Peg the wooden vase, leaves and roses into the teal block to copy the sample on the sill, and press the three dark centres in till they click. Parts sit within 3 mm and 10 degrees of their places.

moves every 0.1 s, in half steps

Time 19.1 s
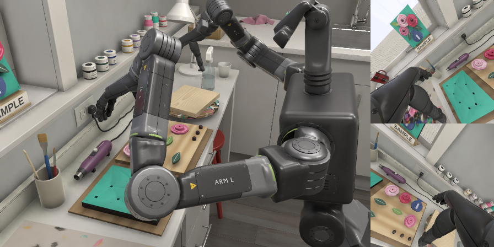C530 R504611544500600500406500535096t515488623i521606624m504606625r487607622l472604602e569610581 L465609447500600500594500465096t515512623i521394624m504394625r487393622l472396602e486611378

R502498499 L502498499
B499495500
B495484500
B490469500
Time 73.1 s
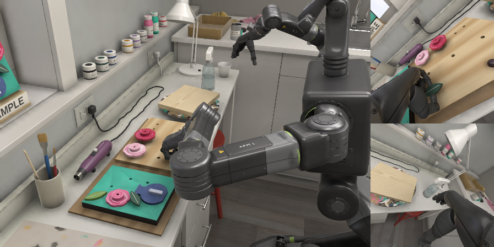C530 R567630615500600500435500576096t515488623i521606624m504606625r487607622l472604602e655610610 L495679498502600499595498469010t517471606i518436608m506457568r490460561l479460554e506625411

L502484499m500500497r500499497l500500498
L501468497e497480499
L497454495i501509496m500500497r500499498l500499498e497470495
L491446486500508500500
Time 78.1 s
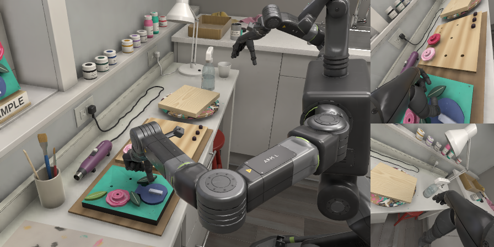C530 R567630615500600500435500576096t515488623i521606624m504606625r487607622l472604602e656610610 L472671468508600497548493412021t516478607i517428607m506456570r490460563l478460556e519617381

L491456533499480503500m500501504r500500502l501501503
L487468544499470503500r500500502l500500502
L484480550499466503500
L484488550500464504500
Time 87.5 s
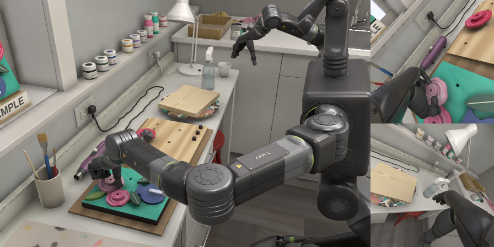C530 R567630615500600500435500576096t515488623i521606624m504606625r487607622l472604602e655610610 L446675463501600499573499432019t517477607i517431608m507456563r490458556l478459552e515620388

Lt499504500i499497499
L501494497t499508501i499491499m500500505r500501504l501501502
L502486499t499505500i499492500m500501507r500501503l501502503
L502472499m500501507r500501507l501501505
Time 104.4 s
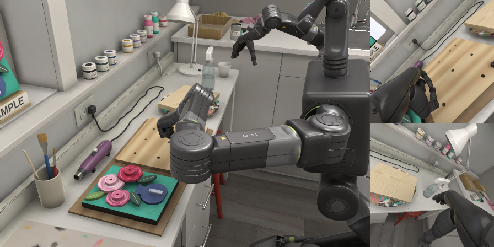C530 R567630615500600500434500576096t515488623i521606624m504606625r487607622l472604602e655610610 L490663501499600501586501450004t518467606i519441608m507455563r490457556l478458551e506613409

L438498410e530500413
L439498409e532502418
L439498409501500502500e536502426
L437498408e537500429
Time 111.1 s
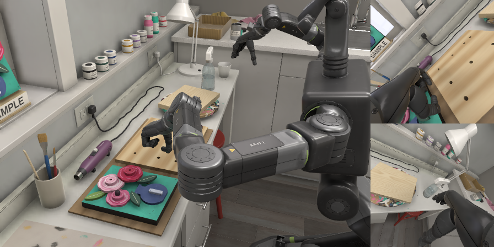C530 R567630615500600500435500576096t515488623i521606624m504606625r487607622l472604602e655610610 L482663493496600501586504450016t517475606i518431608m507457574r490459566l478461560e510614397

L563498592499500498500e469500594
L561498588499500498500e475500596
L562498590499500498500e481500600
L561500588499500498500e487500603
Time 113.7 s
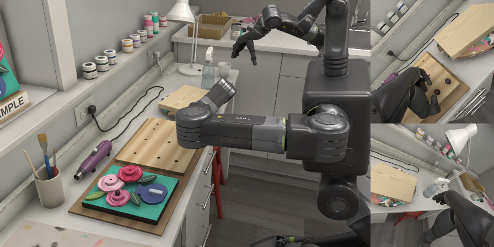C530 R567630615500600500435500576096t515488623i521606624m504606625r487607622l472604602e655610610 L515675542500600500587500450016t517475606i518431608m507457574r490459566l478461560e508621455

L501510497
L502520499
L502522499
L502518499
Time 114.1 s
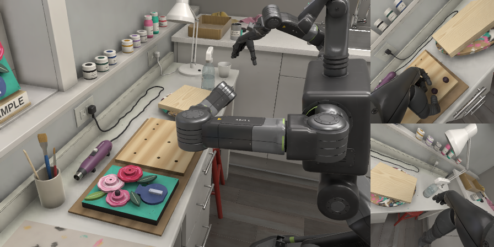C530 R567630615500600500435500576096t515488623i521606624m504606625r487607622l472604602e655610610 L515679542500600500587500450016t517475606i518431608m507457574r490459566l478461560e508623455

L501514497
L501510497
L501504497e500496504
hold
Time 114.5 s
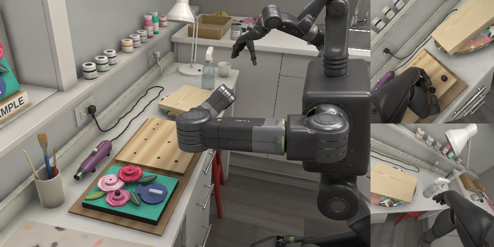C530 R567630615500600500435500576096t515488623i521606624m504606625r487607622l472604602e655610610 L515681542500600500587500450016t517475606i518431608m507457574r490459566l478461560e508624455

hold
Li499500500
Lt500498500i500503500
Lt500495500i500505500
hold
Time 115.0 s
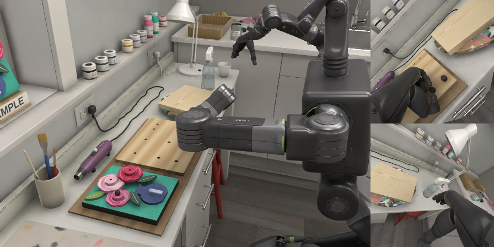C530 R567630615500600500435500576096t515488623i521606624m504606625r487607622l472604602e655610610 L515681542500600500587500450011t517472606i517435608m507457574r490459566l478461560e508624455

Li500505500
Li500505500
Lt500499500i500505500
Lt500498500i500505500
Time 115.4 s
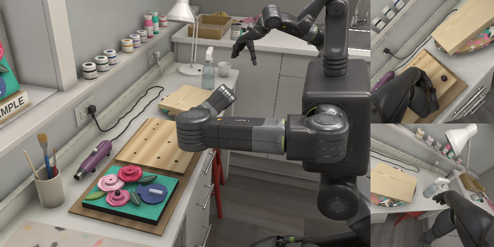C530 R567630615500600500435500576096t515488623i521606624m504606625r487607622l472604602e655610610 L515681542500600500587500450006t517469606i518440608m507457574r490459566l478461560e508624455

Lt500497500i500505500
Lt500499499i500502499
Lt501496498i501504497m500500498r500500498l500499498
Lt501492496i501507495m500500497r500500497l501500497
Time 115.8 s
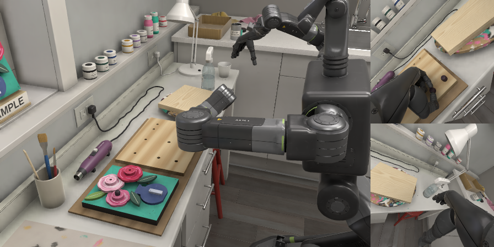C530 R567630615500600500435500576096t515488623i521606624m504606625r487607622l472604602e655610610 L515681542500600500587500450004t518468606i518441608m507457573r490459565l478461559e508624455

Lt501492496i502508495m500500497l501499497
Lt501491496i502510495m500500497r500500497l501499497
L501490497m500500497r500500497
L501480497m500500497r500500497l500500498
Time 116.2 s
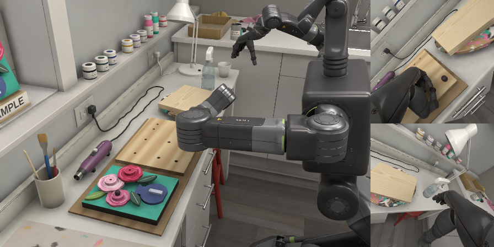C530 R567630615500600500435500576096t515488623i521606624m504606625r487607622l472604602e655610610 L515680542500600500587500450003t518467606i518441608m507457569r490459562l479460555e508623455

L499462498m500500497r500500497l500500498
L497444495
L486432480m500500497r500499497l500499498
L471432463e487458462
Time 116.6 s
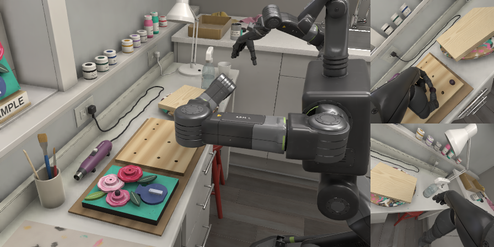C530 R567630615500600500435500576096t515488623i521606624m504606625r487607622l472604602e655610610 L513669540500600500587501450003t518467606i518441608m507457565r490459558l479459553e507618453

L453448443
L436468426m500499498r500499498l500499499
L429486416
L428494412e493496401
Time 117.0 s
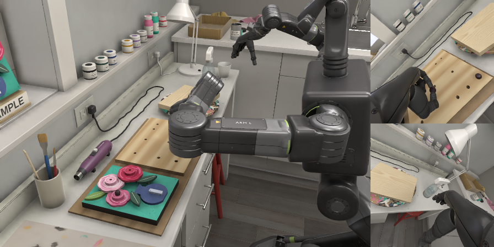C530 R567630615500600500434500576096t515488623i521606624m504606625r487607622l472604602e655610610 L501663527500600500587501450003t518467606i518441608m507456563r490458557l478458551e504614436

L429498414501500502500e500496405
L427498415e505498407
L426500413e510502409
L428498412501500502500e515500414
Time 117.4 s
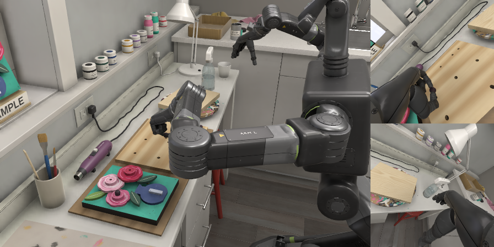C530 R567630615500600500434500576096t515488623i521606624m504606625r487607622l472604602e655610610 L483663507499600501586501450003t518467606i518441608m507456563r490458556l478458551e505614416

L428498412e519500418
L428498412e521500426
L426496413501500502500e523500432
L429498414e524502438
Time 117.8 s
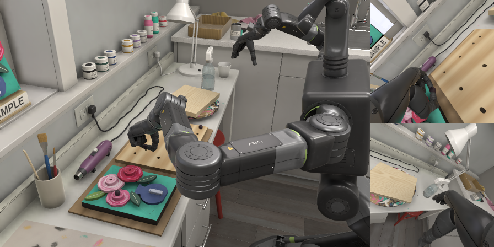C530 R567630615500600500435500576096t515488623i521606624m504606625r487607622l472604602e655610610 L468663489498600501586502450003t518467606i518441608m507456563r490458556l478458551e509614400

L429498414501500502500e524502447
L428498412e523502451
L429500416e520502462
L434504421501498502500e517502470
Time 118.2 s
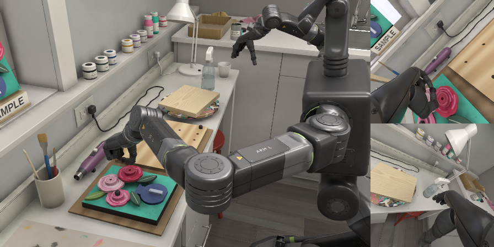C530 R567630615500600500435500576096t515488623i521606624m504606625r487607622l472604602e655610610 L453664471498600501586503450003t518467606i518441608m507456563r490458556l478458551e514614390

L445510435
L459516451501500502500
L480522472
L494520487
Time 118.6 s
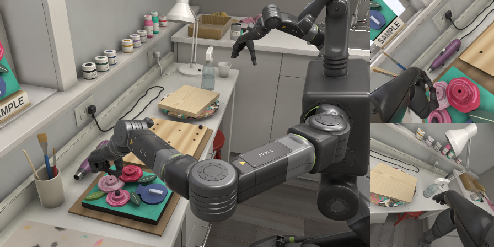C530 R567630615500600500435500576096t515488623i521606624m504606625r487607622l472604602e656610610 L445667463497600502586504450003t518467606i518441608m507456563r490458556l478458551e516616386

L501514497
hold
hold
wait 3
L500498500
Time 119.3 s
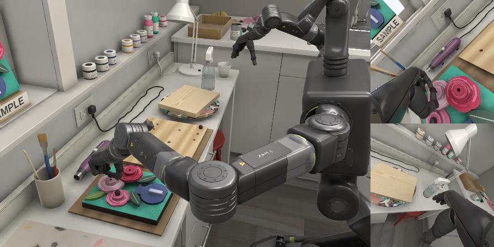C530 R567630615500600500435500576096t515488623i521606624m504606625r487607622l472604602e656610610 L445669462497600502586504450003t518467606i518441608m507456563r490458556l478458551e516617386

hold
L502498499
hold
Lt500492496i502511494m500499500r499499499
hold
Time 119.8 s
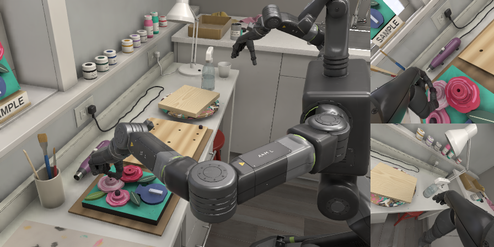C530 R567630615500600500435500576096t515488623i521606624m504606625r487607622l472604602e655610610 L445669463497600502586504450004t518467606i518441608m507455563r490457556l478458551e516617386

L501502497502500499500
L500504496504500498500
L502506495
L502504499
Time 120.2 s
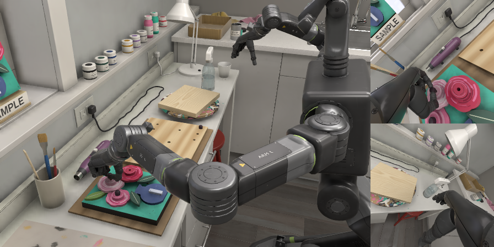C530 R567630615500600500435500576096t515488623i521606624m504606625r487607622l472604602e655610610 L445671462498600503587504450004t518467606i518441608m507455563r490457556l478458551e516617386

L503504501
L502502499
L502502499
L502502499
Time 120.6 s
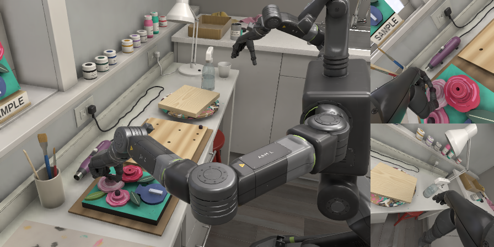C530 R567630615500600500435500576096t515488623i521606624m504606625r487607622l472604602e656610610 L445671462497600504586504450004t518467606i518441608m507455563r490457556l478458551e516618386

L502504499
L501504497
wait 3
L502498499
L502500499
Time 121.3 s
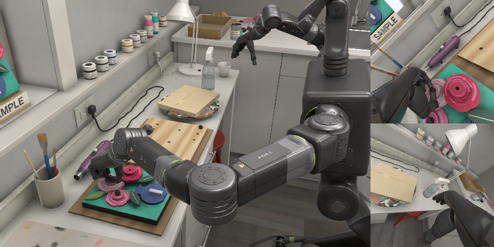C530 R567630615500600500435500576096t515488623i521606624m504606625r487607622l472604602e656610610 L445672462498600504586504450004t518467606i518441608m507455563r490457556l478458551e516618386

L502504499
L502504499
L502504499
hold
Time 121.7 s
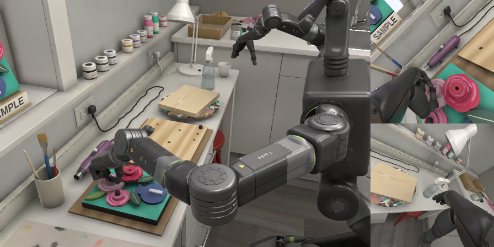C530 R567630615500600500435500576096t515488623i521606624m504606625r487607622l472604602e656610610 L445673462497600504586504450004t518467606i518441608m507455563r490457556l478458551e516619386

hold
L501500497t500494498i502508496
L501498497t500498499i501503499
L502496499t500501500i500499500
Lt500502500
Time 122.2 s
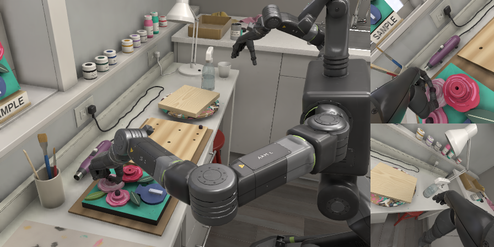C530 R567630615500600500435500576096t515488623i521606624m504606625r487607622l472604602e656610610 L445673462498600503586504450005t518467606i519440608m507455563r490457556l478458551e516618386

Lt500502500i499498500
Lt500503500i499498500
L501492497t500506500i499493499m500501502r500501501l500501501
L501486497t499506501i499493499m500501505r500501502l500500503
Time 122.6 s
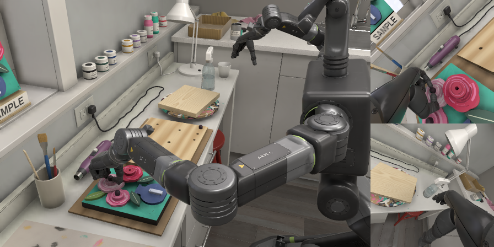C530 R567630615500600500435500576096t515488623i521606624m504606625r487607622l472604602e656610610 L445673462498600503586504450011t518471606i518436608m507455563r490457556l478458551e516618386

L502474499t499503500m500502507r500502506l500501504
L507464506t500501500m500501507r500501504
L519460522m499500506l501503504
L535466541r501502503l501502503e491482513
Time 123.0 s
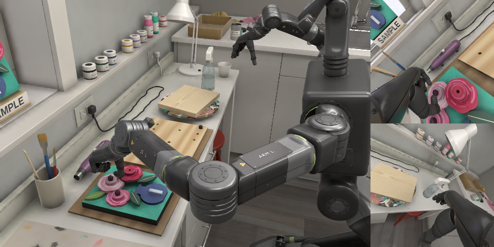C530 R567630615500600500435500576096t515488623i521606624m504606625r487607622l472604602e655610610 L447666464497600504586504450016t517475606i517431608m507457572r490459561l478460556e516616386

L555476565r501502503l501501503e486484522
L565488578m500500501r500501503e482492533
L571494586499500498500l500500502e477498544
L571498586r500499501l500500501e476498551
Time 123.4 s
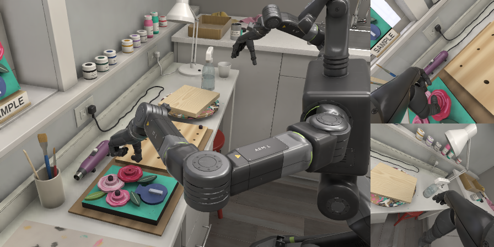C530 R567630615500600500435500576096t515488623i521606624m504606625r487607622l472604602e655610610 L457663478497600503586504450016t517475606i517431608m506457574r490461564l479461559e512614392

L571500586497500499500r500499501e474500558
L571496586r500499501e475498565
L571500586e475500569
L571498584r500500501e478498575
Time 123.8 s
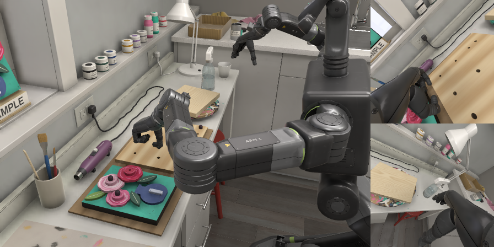C530 R567630615500600500435500576096t515488623i521606624m504606625r487607622l472604602e655610610 L474663499498600502587503450016t517475606i517431608m506457574r490460566l478461560e507614406

L571498584499500498500e481498582
L571496586e486498588
L573498585499502498500e491500593
L571498584e496500595
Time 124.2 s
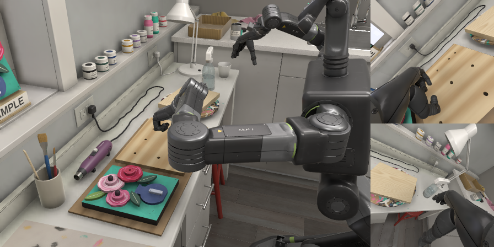C530 R567630615500600500435500576096t515488623i521606624m504606625r487607622l472604602e656610610 L487663515499600502587502450016t517475606i517431608m506457574r490460566l478461560e504614424

L571498586e500498599
L571498586500500500500e508498602
L571498584499500498500e515500603
L570498582e522500602
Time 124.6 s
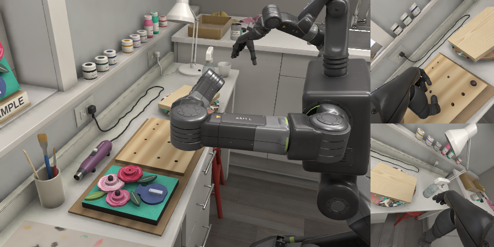C530 R567630615500600500435500576096t515488623i521606624m504606625r487607622l472604602e655610610 L504663536499600501586501450016t517475606i517431608m506457574r490460566l478461560e505613445

L569508580e527506600
L561518573500500500500e531512589
L545536554e527522567
L529548533
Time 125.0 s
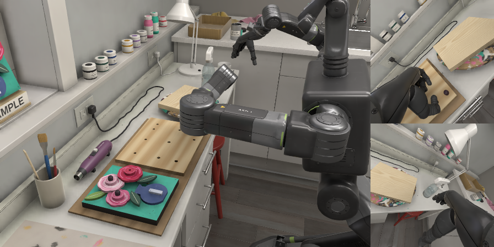C530 R567630615500600500435500576096t515488623i521606624m504606625r487607622l472604602e655610610 L517668551500600500586500450016t517475606i517431608m506457574r490460566l478461560e511616463

L512542512
L505528502e508530507
L501514497e505528502
Le503524501
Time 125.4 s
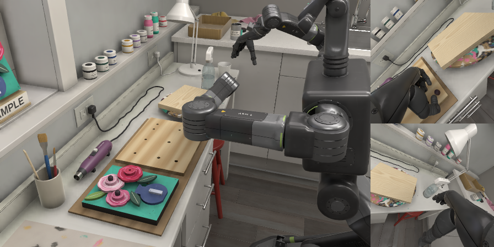C530 R567630615500600500434500576096t515488623i521606624m504606625r487607622l472604602e655610610 L518675553500600500586500450016t517475606i517431608m506457574r490460566l478461560e512622465

L501500497
hold
hold
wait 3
L500498496
